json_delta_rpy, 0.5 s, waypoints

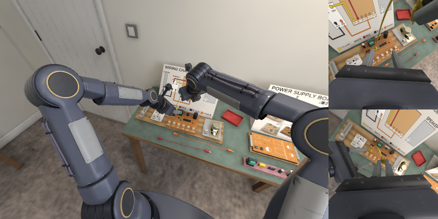R 560 97 297, 48 15 -86, 59 -78 20, 11. L 554 165 201, 58 -40 -71, -57 -82 0, 50. Base. Camera 48 33 735, 65 25 -72, 36 -93 0

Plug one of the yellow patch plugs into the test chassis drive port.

{"right": {"position": {"x": 0.5, "y": -1.7, "z": 0.0}, "rotation": {"roll": 0.2, "pitch": 0.0, "yaw": 0.0}, "grip": 0.00}, "left": {"position": {"x": 0.2, "y": -1.3, "z": 0.1}, "rotation": {"roll": 0.1, "pitch": 0.0, "yaw": 0.0}}, "base": {"forward": -0.5, "left": 74.2, "turn_left": 1.0}}
